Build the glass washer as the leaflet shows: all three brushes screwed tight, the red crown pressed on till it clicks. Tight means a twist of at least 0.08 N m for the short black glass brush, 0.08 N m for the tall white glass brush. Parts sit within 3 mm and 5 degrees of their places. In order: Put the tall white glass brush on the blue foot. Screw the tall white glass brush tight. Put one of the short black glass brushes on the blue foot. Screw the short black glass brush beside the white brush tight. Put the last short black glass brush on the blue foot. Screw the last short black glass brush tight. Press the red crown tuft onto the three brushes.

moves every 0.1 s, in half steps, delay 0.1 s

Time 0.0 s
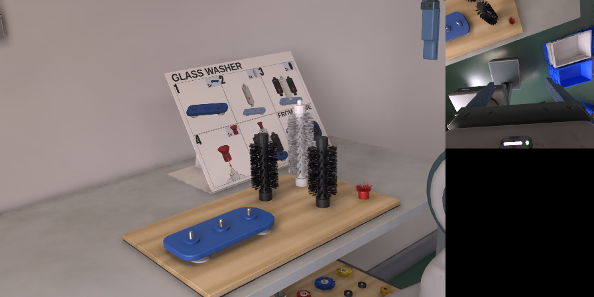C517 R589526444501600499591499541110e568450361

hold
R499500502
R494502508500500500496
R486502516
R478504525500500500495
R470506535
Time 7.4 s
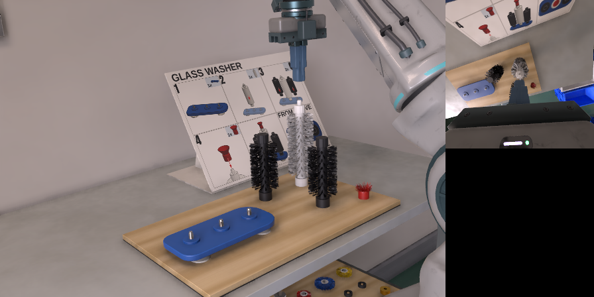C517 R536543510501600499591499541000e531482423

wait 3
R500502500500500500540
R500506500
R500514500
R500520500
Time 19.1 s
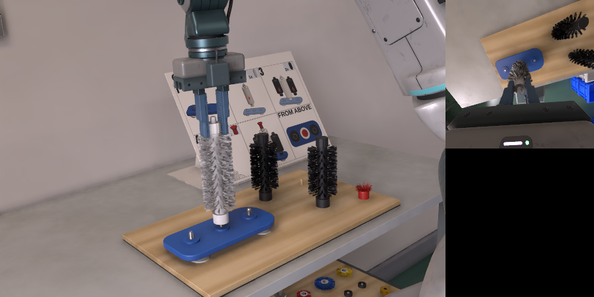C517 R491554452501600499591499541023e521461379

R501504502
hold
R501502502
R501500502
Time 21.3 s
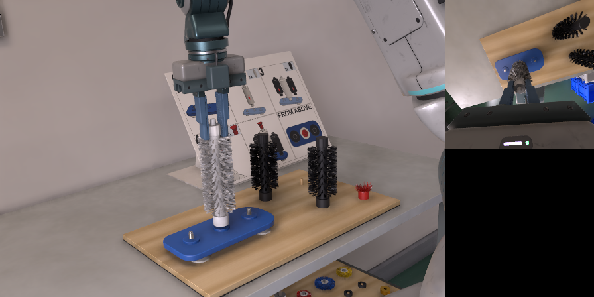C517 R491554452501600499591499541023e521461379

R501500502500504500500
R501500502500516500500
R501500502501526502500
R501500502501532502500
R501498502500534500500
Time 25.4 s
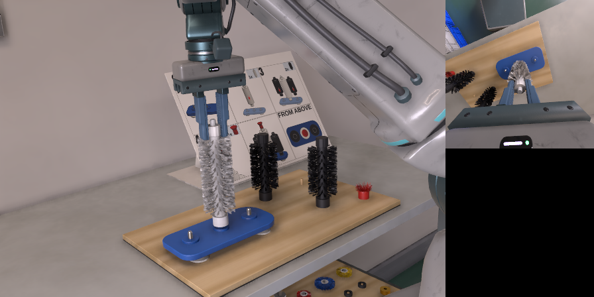C517 R489554455499600501404499473023e492480367

hold
R500500500500500500514
hold
hold
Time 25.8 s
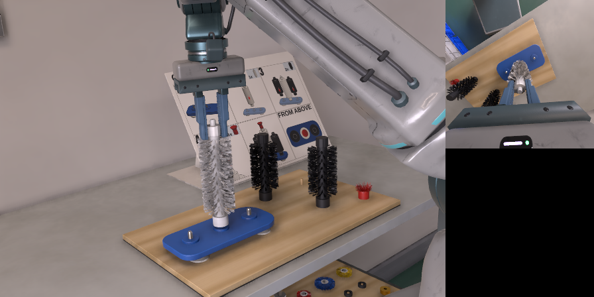C517 R489554455499600501403499475028e492480367

hold
hold
R502500499500498500500
R502500499500464500500
R500500500500416500500
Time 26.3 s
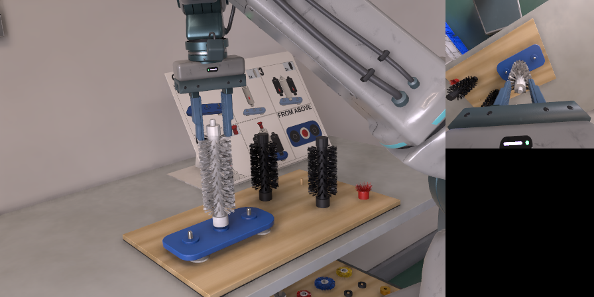C517 R489554454499600501406499467037e493479367

R500500500500386500500
R500500500500376500500
R499500498500376500500
R502500499500376500500
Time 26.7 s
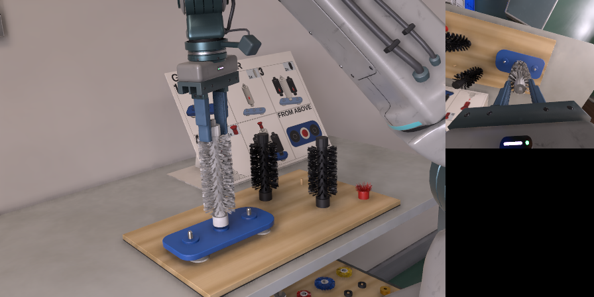C517 R489554453498600500463499407037e503470370

R502500499500376500500
R501500502500374500500
R501500502500374500500
R500500500500376500500
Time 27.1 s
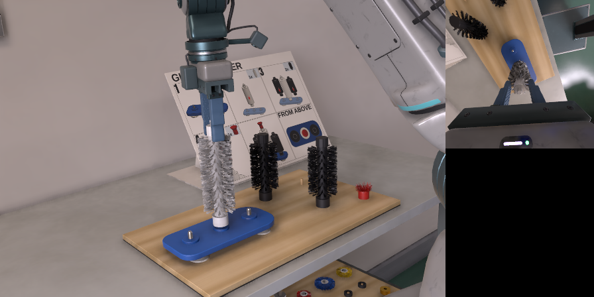C517 R489554452499600499550499413037e513464375

R499500498500376500500
R500500500500376500500
R500500500500376500500
R500500500500378500500
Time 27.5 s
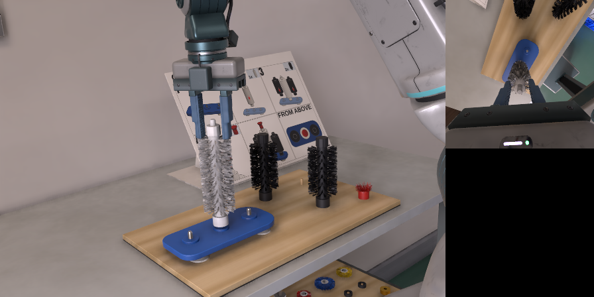C517 R490554452501600499599499485037e521461379

R500500500500412500500
R500500500500504500500
hold
hold
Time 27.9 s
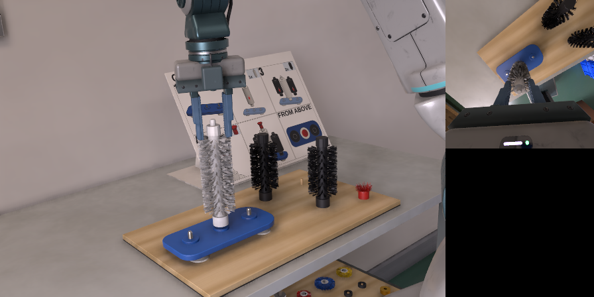C517 R490554452501600499600499505037e523460380

R502500501500502500500
hold
R500500500500500500519
R500500500500502500500
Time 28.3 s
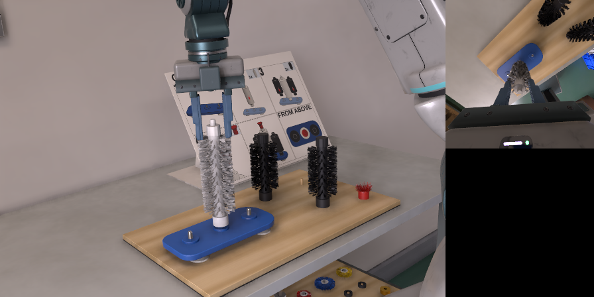C517 R491554452501600499600499505056e523461380

R500500500500506500500
R500500500500508500500
R500498500500508500500
R500498500500508500500
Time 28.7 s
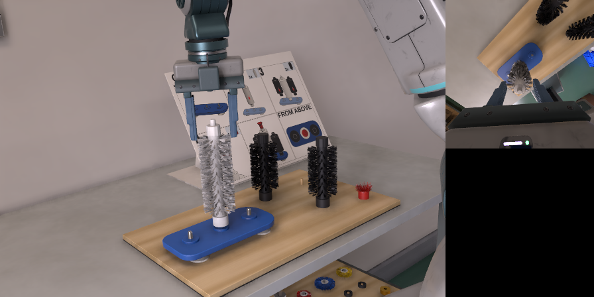C517 R491554452501600499600499500056e522461380

R500500500500510500500
R500500500500510500500
R500500500500508500500
R500500500500508500500
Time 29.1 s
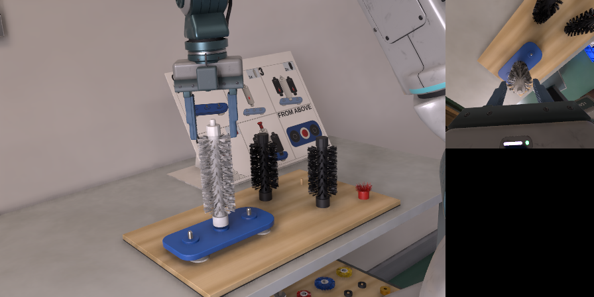C517 R490554452501600499600499493056e522461379

hold
hold
hold
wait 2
R500500500500490500500
